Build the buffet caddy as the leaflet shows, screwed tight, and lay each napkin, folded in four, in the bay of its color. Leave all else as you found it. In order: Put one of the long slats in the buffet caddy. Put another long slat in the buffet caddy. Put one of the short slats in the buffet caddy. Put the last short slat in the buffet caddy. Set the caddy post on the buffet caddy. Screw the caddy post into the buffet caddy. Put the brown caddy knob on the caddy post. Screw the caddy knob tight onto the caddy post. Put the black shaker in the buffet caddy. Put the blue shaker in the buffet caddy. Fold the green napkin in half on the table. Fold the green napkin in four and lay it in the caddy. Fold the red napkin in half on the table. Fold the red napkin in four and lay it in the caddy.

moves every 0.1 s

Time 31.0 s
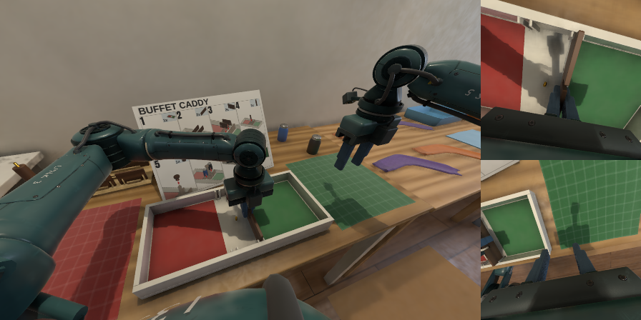C538 R566565327499600500595501531045e613527271 L503598315500600500595500531006e428546320

L500496500
hold
hold
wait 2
L499499500500500500490
L499497500
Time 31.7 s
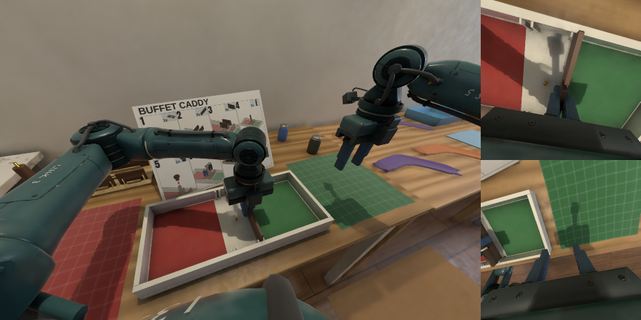C538 R566565327499600500595501531045e613527271 L503597315500600500595500531006e428545320

L500494501
L500491500
L500490500
L499490500
L500493500
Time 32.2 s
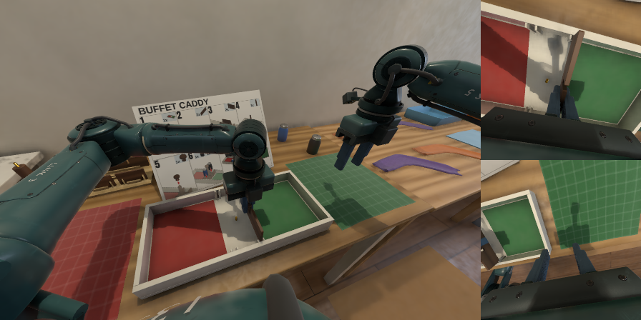C538 R566565327499600500595501531045e613527271 L503593315500600500595500531005e428543320

hold
L500502500
L500505500
L500509500
L500511500
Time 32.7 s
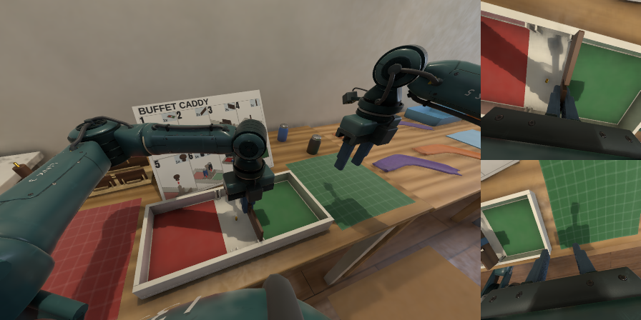C538 R566565327499600500595501531045e613527271 L503594315500600500595500531005e428544320

L499511500
L499510500
L500510500
L500509500
L500507500
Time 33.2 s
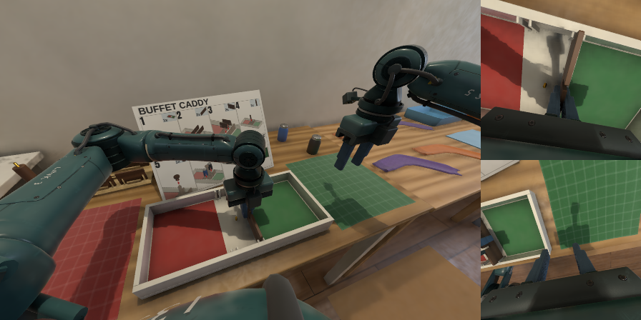C538 R566565327499600500595501531045e613527271 L503600315500600500595500531005e428547320

L500507500
L500507500
L500509500
L500510500
L500512499
hold
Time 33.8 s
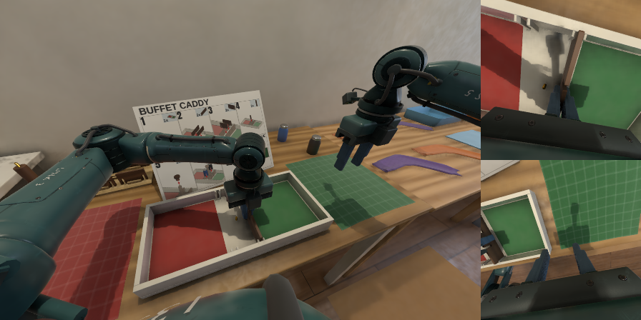C538 R566565328500600500595500531045e613527271 L503601316501600501595499531005e428548321

hold
hold
L500508499499500500509
L500505499e499498500
L499500500500500500509
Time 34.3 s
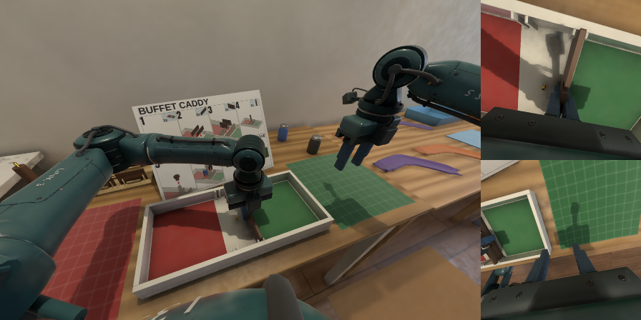C538 R566565327499600500595501531045e613527270 L503602315500600500595500531006e428548320

L499495500
L499495500
hold
hold
hold
L499498500
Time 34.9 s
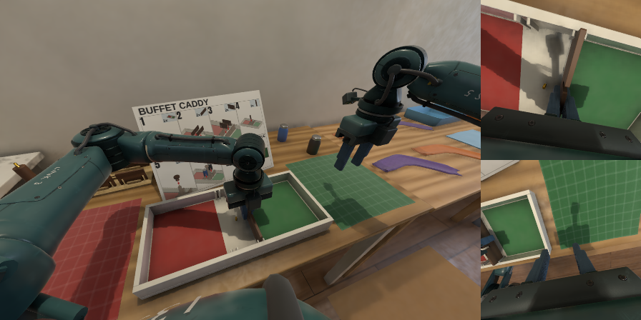C538 R566565327499600500595501531045e613527271 L503601315501600500595499531006e428547320

hold
L499497500
L499497500
L499497500
L499497500
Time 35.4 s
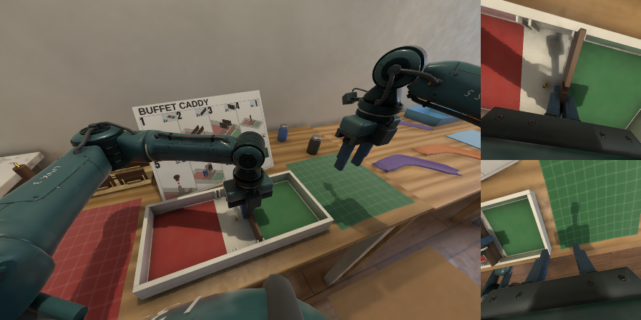C538 R566565327499600500595501531045e613527270 L503600315501600500595499531006e428546320

hold
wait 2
L499501500
L500503500
L500504500
L500504500
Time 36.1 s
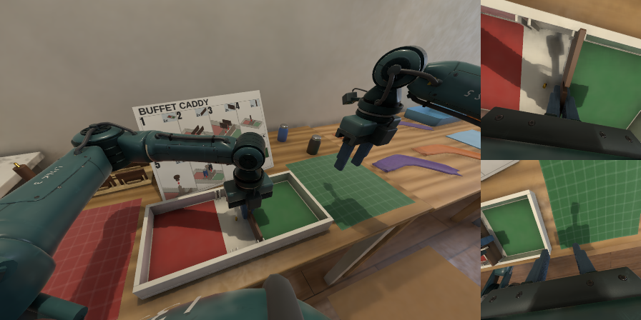C538 R566565327499600500595501531045e613527271 L503600315500600500595499531006e428547320

L500503500
hold
hold
hold
L500499500500500500518
L500498500
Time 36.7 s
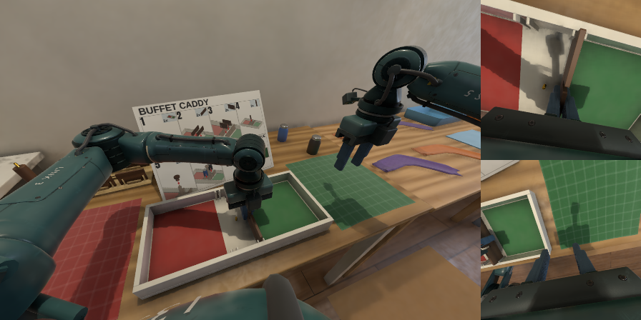C538 R566565327499600500595501531045e613527271 L503601315500600500595500531009e428547320

hold
hold
hold
L500495500
L500488500
